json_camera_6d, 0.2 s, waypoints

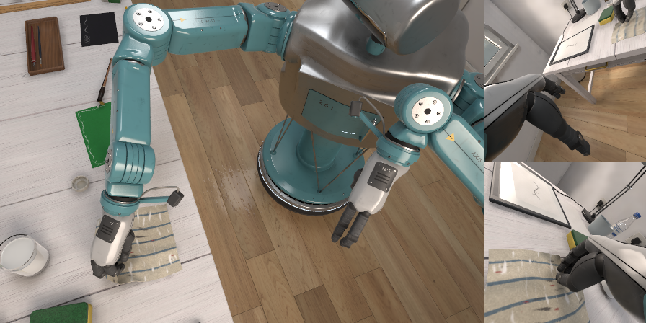R -238 195 640, -11 57 81, -42 72 -56, 2, tips 16 40 122, 21 57 124, 4 58 124. L 197 92 606, -8 51 86, 42 -76 49, 96, tips 15 12 123, 21 -106 124, 4 -106 125. Camera 1430, 7 -51 -86
{"right": {"position": [-0.238, 0.195, 0.640], "rotation": [0.903, 0.398, -0.161, -0.416, 0.718, -0.557], "gripper": 0.002, "thumb": [0.016, 0.040, 0.122], "index": [0.021, 0.057, 0.124], "middle": [0.004, 0.058, 0.124]}, "left": {"position": [0.197, 0.092, 0.606], "rotation": [-0.906, -0.394, 0.156, 0.417, -0.764, 0.493], "gripper": 0.096, "thumb": [0.015, 0.012, 0.123], "index": [0.021, -0.106, 0.124], "middle": [0.004, -0.106, 0.125]}}

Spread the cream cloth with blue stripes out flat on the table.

{"right": {"position": [-0.239, 0.196, 0.642], "rotation": [0.903, 0.398, -0.162, -0.416, 0.718, -0.557], "gripper": 0.005, "thumb": [0.015, 0.040, 0.123], "index": [0.021, 0.056, 0.124], "middle": [0.004, 0.058, 0.125]}, "left": {"position": [0.197, 0.092, 0.606], "rotation": [-0.906, -0.394, 0.156, 0.417, -0.763, 0.493], "gripper": 0.096, "thumb": [0.015, 0.012, 0.123], "index": [0.021, -0.106, 0.124], "middle": [0.004, -0.106, 0.125]}}
